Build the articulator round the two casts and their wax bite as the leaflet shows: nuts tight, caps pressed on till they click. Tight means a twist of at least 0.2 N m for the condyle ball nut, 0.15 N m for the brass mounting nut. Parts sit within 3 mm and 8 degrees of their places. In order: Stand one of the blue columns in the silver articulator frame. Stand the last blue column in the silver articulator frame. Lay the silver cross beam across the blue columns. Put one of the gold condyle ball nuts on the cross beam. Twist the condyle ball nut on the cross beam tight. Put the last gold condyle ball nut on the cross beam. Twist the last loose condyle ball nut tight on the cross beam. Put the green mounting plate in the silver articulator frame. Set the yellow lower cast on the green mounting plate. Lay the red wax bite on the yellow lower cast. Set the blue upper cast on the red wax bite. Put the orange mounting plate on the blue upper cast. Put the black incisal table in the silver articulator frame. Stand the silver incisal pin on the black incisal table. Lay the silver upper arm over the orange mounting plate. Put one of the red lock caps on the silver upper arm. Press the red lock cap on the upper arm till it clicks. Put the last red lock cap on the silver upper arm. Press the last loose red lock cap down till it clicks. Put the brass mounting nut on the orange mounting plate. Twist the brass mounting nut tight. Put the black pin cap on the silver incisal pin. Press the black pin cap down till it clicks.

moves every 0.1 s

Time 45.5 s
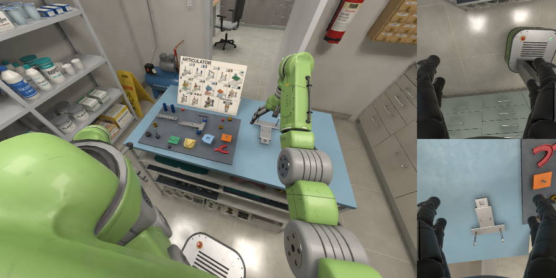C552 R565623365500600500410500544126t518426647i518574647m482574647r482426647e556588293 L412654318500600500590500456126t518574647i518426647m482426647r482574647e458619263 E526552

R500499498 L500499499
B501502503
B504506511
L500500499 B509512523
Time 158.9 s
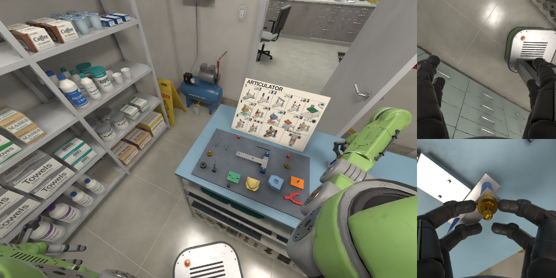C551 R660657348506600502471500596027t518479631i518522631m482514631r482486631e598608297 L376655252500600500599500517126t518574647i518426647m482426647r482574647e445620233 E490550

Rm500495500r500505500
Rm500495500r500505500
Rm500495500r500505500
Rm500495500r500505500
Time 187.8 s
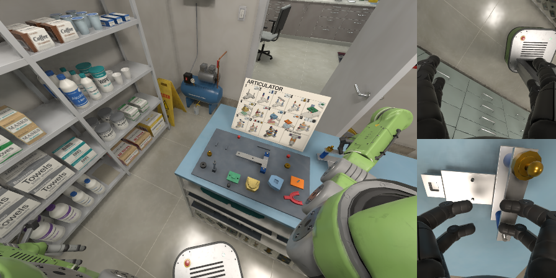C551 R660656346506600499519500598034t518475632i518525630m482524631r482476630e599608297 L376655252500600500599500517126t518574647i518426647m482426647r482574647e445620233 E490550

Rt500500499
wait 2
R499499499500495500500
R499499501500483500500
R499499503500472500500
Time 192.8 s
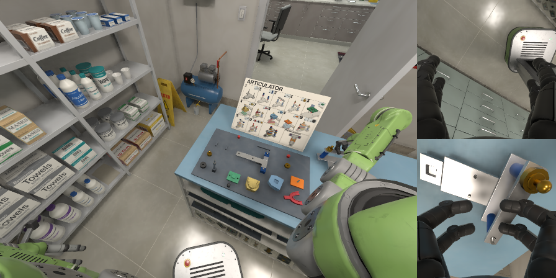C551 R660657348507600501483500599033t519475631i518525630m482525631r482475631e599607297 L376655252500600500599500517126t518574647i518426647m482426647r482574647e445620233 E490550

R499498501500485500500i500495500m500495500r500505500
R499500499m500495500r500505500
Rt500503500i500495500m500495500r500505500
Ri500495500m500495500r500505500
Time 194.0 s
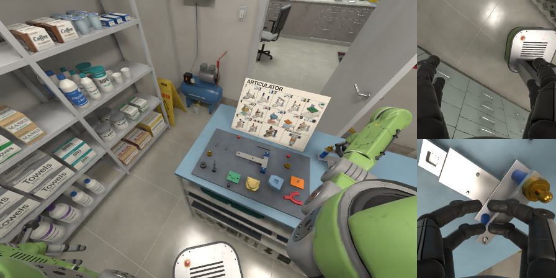C551 R660657348506600502471500596004t519488631i518508630m482508631r482492631e599607297 L376655252500600500599500517126t518574647i518426647m482426647r482574647e445620233 E490550

Rt500504500i500496500m500496500r500504500
Rt500505500i500497500
Rt500505500
Rt500501499i500498499m500497498r500503498
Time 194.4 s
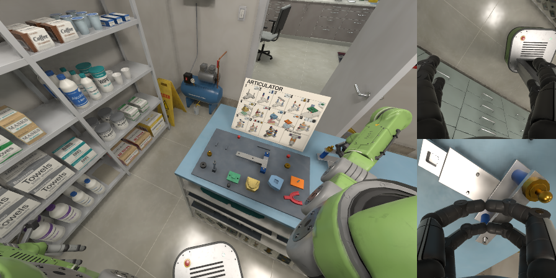C551 R660657348506600502471500596000t519493632i518506631m482507632r482493632e599607297 L376655252500600500599500517126t518574647i518426647m482426647r482574647e445620233 E490550

Rt500506495i500489493m500488493r500512493
Rt500512490i500480485m500479485r500521485
Rt500518485i500473477m500472476r500528476
Rt500518486
R499498498501505500500t500517487i500475479
R499498496500517500500m500473478r500527478
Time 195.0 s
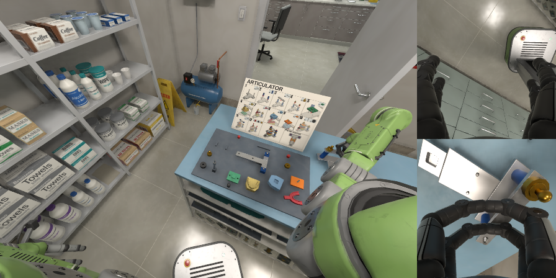C551 R660656348506600502473500596000t519494629i518504629m482505630r482495630e599607297 L376655252500600500599500517126t518574647i518426647m482426647r482574647e445620233 E490550

R500499494500528500500
R500499494500532500500
R499499495500528500500
R499498497500515500500t499517487m500473477
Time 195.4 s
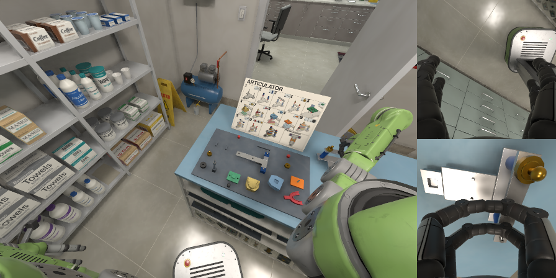C551 R660657346506600499515500599000t519494629i518504629m482505630r482495630e599608297 L376655252500600500599500517126t518574647i518426647m482426647r482574647e445620233 E490550

hold
hold
R498499497500512500500
R498499495500524500500
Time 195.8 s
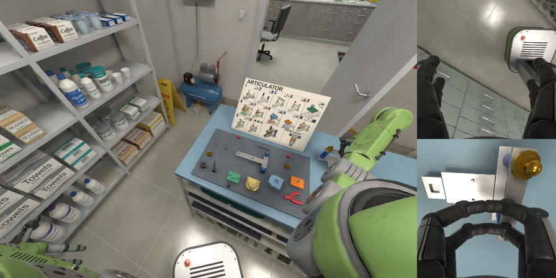C551 R660657346506600498526500597000t518494629i518504629m482505630r482495630e599608297 L376655252500600500599500517126t518574647i518426647m482426647r482574647e445620233 E490550

R497499495500529500500
R498499495500527499500
R498498496500516500500
R499498498500505500500
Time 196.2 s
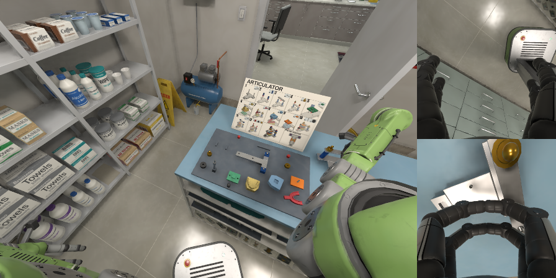C551 R659657344505600496558500581000t518494629i518504629m482505630r482495630e599608297 L376655252500600500599500517126t518574647i518426647m482426647r482574647e445620233 E490550

hold
R499499499500500500500
Rt500516488m500474478r500526478
Rt500509493i500484487m500483486r500517486
Rt500493498i500504497m500503496r500497496
Rt500483502i500520501m500518500r500482500
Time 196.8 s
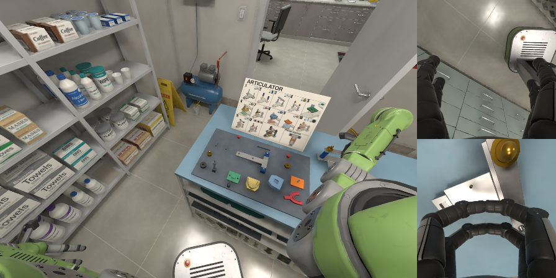C551 R660657344505600496559500581000t518493629i518503629m482505630r482495629e599608297 L376655252500600500599500517126t518574647i518426647m482426647r482574647e445620233 E490550

Rt500482502i500522502m500520501r500480501
Ri500518503
hold
hold
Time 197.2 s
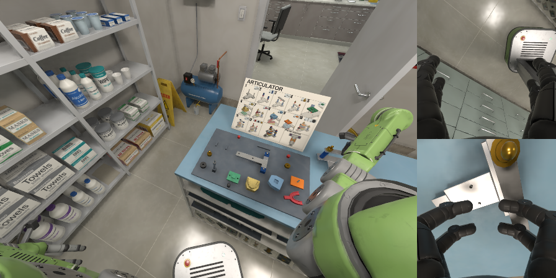C551 R660657344505600496559500581033t518475631i518524631m482524631r482476630e599608297 L376655252500600500599500517126t518574647i518426647m482426647r482574647e445620233 E490550

hold
hold
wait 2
R499488499
R499476499500499500500
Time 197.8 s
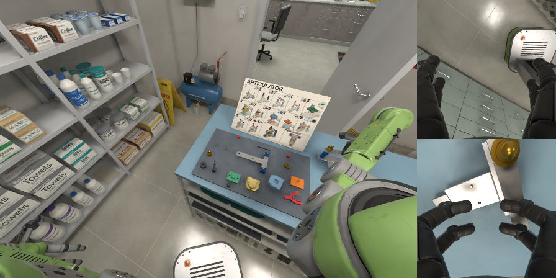C551 R660655344505600496559501581034t518475631i518525631m482525631r482475630e599607297 L376655252500600500599500517126t518574647i518426647m482426647r482574647e445620233 E490550

R498470500500493500500
R497472500500486500500
R497481500500477500500
R496491501500470501500
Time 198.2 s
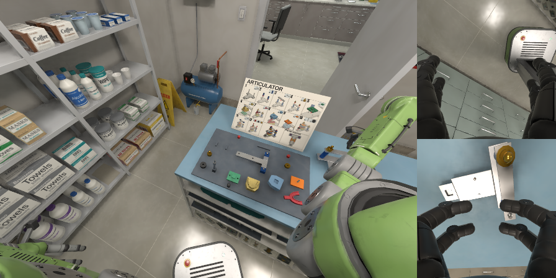C551 R659644345506600497541500591034t518475631i518525631m482525631r482475630e599604298 L376655252500600500599500517126t518574647i518426647m482426647r482574647e445620233 E490550

R496497502500466501500
R497497502500465500500
R497498502500465500500
R496498502500466501500
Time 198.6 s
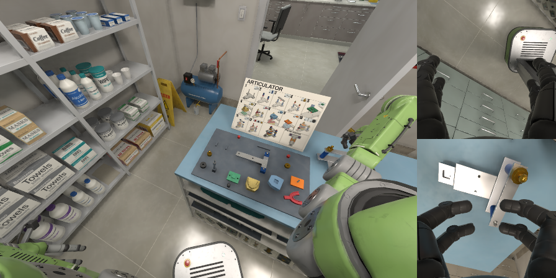C551 R658643346506600500490500600034t518475631i518525631m482525631r482475630e598604298 L376655252500600500599500517126t518574647i518426647m482426647r482574647e445620233 E490550

R496499501500466501500
R496499502500466500500
R496499502500466500500
R496499502500465500500
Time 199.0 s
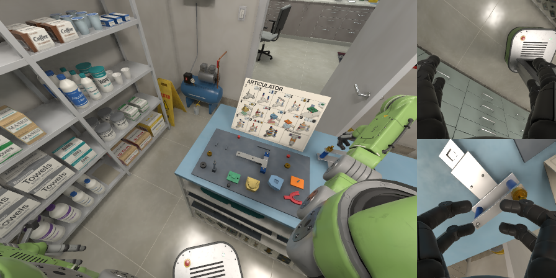C551 R656643348504600503442500582034t518475631i518525631m482525631r482475630e598603297 L376655252500600500599500517126t518574647i518426647m482426647r482574647e445620233 E490550

R497499502499465500500
R496499502499466500500
R496498502500466500500
R496499502500466501500
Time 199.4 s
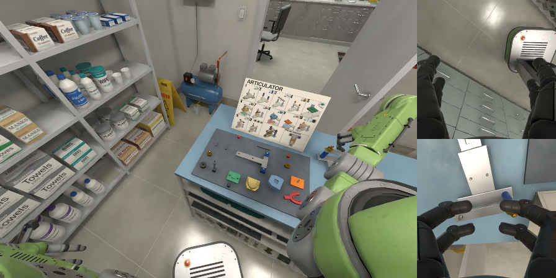C551 R655644349503600504409501542034t518475631i518525631m482525631r482475630e598601297 L376655252500600500599500517126t518574647i518426647m482426647r482574647e445620233 E490550

R497498502500466500500
R497498502500465500500
R496499502500465500500
R496498502500466500500
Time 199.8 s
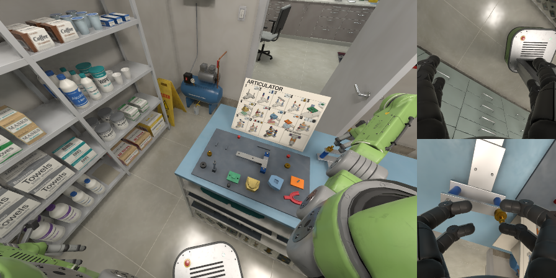C551 R654643351500600504400500491034t518475631i518525631m482525631r482475630e598598298 L376655252500600500599500517126t518574647i518426647m482426647r482574647e445620233 E490550

R496499502499466500500
R496498503499465499500
R496499502500465499500
R496498502500466500500
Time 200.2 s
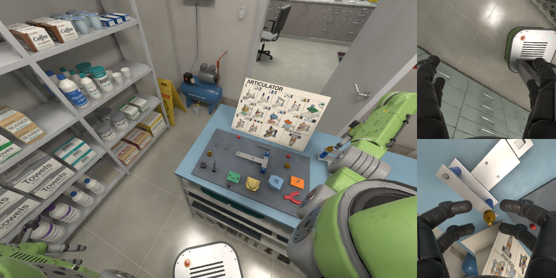C551 R653643352499600502418500442034t518475631i518525631m482525631r482475630e597594299 L376655252500600500599500517126t518574647i518426647m482426647r482574647e445620233 E490550

R496499502500466500500
R497498503500466499500
R496499502500466499500
R496498502500466500500
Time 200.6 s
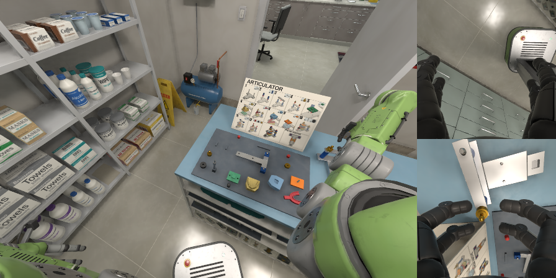C551 R651643354498600501457500410034t518475631i518525631m482525631r482475630e597591300 L376655252500600500599500517126t518574647i518426647m482426647r482574647e445620233 E490550

R496499502500466500500
R497498502500465499500
R496499502500465499500
R496498502500466500500e498497503
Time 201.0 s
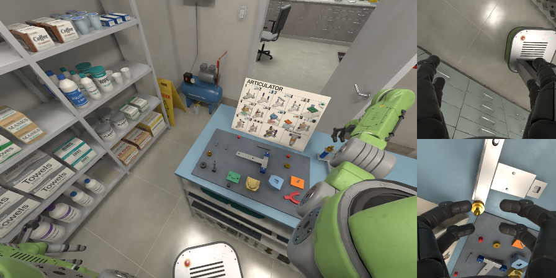C551 R650643355499600500508500400034t518475631i518525631m482525631r482475630e596588301 L376655252500600500599500517126t518574647i518426647m482426647r482574647e445620233 E490550

R496498502500466500500e499502503
R496499502501466499500e498502502
R496499502501465499500e498499501
R496498502500465500500e499500502
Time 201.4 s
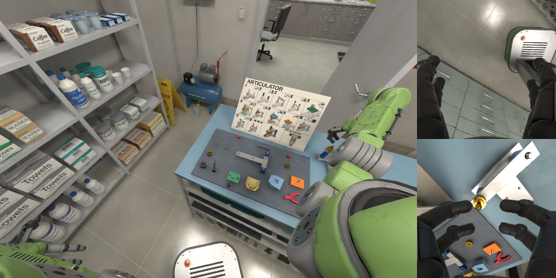C551 R649643356500600500557500418034t518475631i518525631m482525631r482475630e595588302 L376655252500600500598500517126t518574647i518426647m482426647r482574647e445620233 E490550

R496499502500466500500e499501503
R496500502501466500500
R496500503501466499500
R496503502500467499500
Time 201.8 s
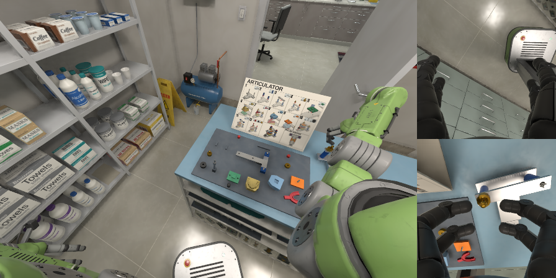C551 R647643358500600500590500456034t518475631i518525631m482525631r482475630e594588302 L376654252500600500599500517126t518574647i518426647m482426647r482574647e445620233 E490550

R497507501500472500500e499507502 Le500499500
R498510500500480500500
R499507500500490500500
hold
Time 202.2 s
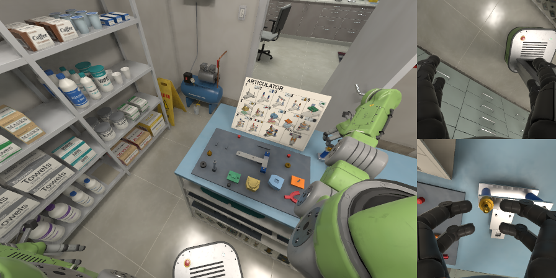C551 R647646359500600500599500486034t518475631i518525631m482525631r482475630e594589303 L376654252500600500598500517126t518574647i518426647m482426647r482574647e445619233 E490550

hold
R498498498501500500500
hold
hold
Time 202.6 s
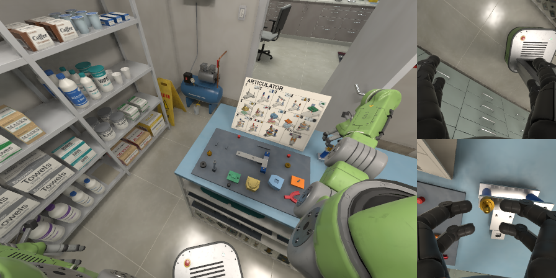C551 R647646359500600500599500487034t518475631i518525631m482525631r482475630e594589303 L376654252500600500599500517126t518574647i518426647m482426647r482574647e445619233 E490550

R500506499
R500514499
R499517498
R499514498
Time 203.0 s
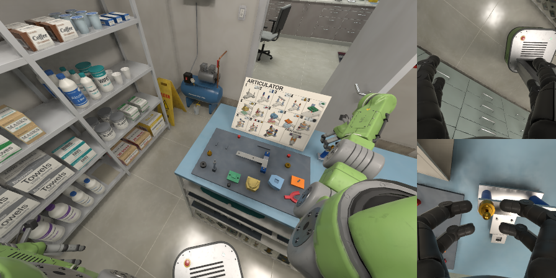C551 R647651359500600500599500486034t518475631i518525631m482525631r482475630e594592303 L376654252500600500599500517126t518574647i518426647m482426647r482574647e445619233 E490550

R499512498
R499509499
R499505499
hold
